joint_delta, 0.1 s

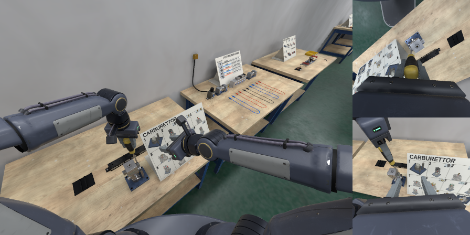R joints -37 2 -3 131 -6 10 -15, 376 9 324, 51 57 -64, 75 -67 0, 54. L joints 3 13 24 103 -25 74 -157, 398 170 301, 0 0 -100, 11 99 0, 29. Torso joints 593. Base. Camera 54 -5 771, 72 -5 -69, -6 -100 0

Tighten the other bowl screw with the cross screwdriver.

L496498500491503511514497 B500500500
